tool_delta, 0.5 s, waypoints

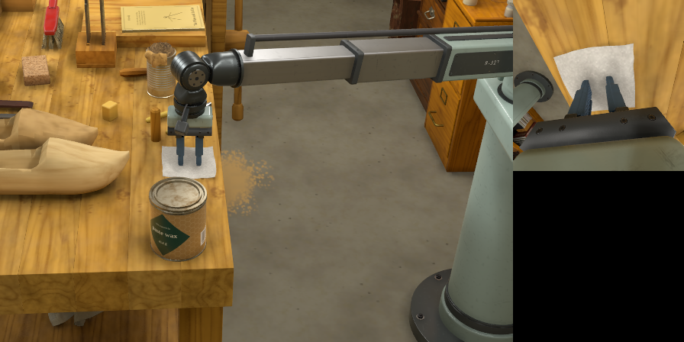R -98 1060 1577, 0 100 0, -100 0 -5, 28. Camera 1074, 3 57 82, 100 -5 0

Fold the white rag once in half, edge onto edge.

R500500503500500500493
